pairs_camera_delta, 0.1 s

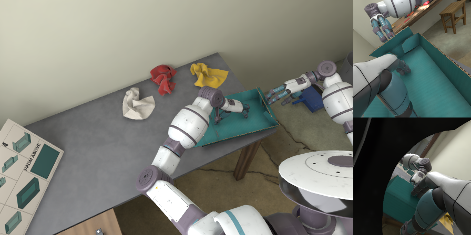R 498 -78 1411, -46 57 68, -84 -5 -53, 89, tips 22 7 155, 30 115 157, 6 118 155. L 274 7 1448, 4 51 86, -96 25 -10, 119, tips 21 20 148, 30 -135 150, 6 -139 149. Base. Camera 2007, -4 -52 -85

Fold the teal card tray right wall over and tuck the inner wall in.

R: position x=-6 y=+1 z=+2 rotation rx=+0.4 ry=+0.9 rz=-0.1 grip=-26 thumb thumb_x=+0 thumb_y=+18 thumb_z=-1 index index_x=+0 index_y=-13 index_z=+0 middle middle_x=+0 middle_y=-7 middle_z=+0 | L: position x=-1 y=+11 z=+14 rotation rx=-1.1 ry=-0.5 rz=+0.6 thumb thumb_x=+1 thumb_y=-2 thumb_z=+0 index index_x=+0 index_y=+1 index_z=+0 middle middle_x=+1 middle_y=+3 middle_z=+1 | base forward=+0 left=+0 turn_left=+0.0
